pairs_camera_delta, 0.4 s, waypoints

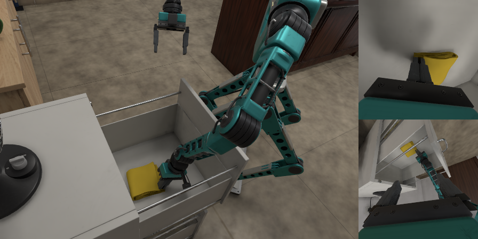R -32 -251 914, -6 99 11, 99 4 11, 94. L -69 262 1016, -44 67 60, -85 -9 -53, 5. Camera 1326, 11 -66 -74

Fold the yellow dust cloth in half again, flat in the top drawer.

R: position x=+0 y=+0 z=+0 | L: position x=+0 y=-6 z=-7 rotation rx=+1.0 ry=+2.7 rz=-2.3 grip=+5
